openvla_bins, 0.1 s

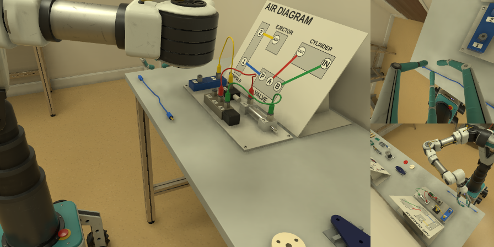R -93 -203 1103, -6 44 90, 21 88 -42, 29, tips 0 -21 200, 18 11 199, -18 10 200. Base. Camera 494, 0 -85 -52

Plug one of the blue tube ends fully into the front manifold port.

118 131 137 134 121 128 41 128 128 128 128 128 128 128 128 128 128 128 128
